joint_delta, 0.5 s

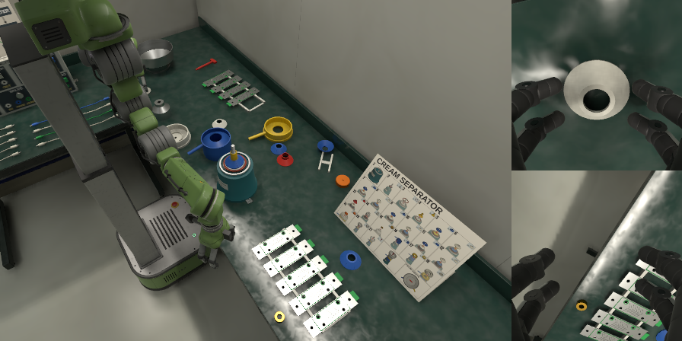R joints 88 -8 65 47 132 132 13, 96 -641 988, 0 0 -100, 86 51 0, 79, tips 19 -47 147, 18 48 147, -18 48 147, -18 -48 147. L joints 61 1 21 65 147 106 -20, 273 548 809, 0 0 -100, 26 97 0, 64, tips 18 40 142, 18 -40 142, -18 -40 142, -18 40 142. Torso joints 838. Base. Camera -53 -1101 1919, 35 54 -77, 83 -56 -2

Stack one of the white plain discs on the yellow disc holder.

R500500500500500500500499t500500500i500500500m500500500r500500500 L498514474480524450525501t500501499i500500500m500500500r500500500
